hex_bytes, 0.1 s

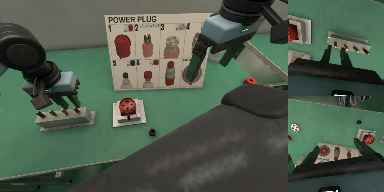R 168 213 244, 0 100 0, -88 0 -47, 110. L -242 343 215, 0 100 0, -99 0 -15, 29. Camera 453, 0 81 59, 100 0 0

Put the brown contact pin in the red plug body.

8008008008008008000007FF80983C800800800BD0
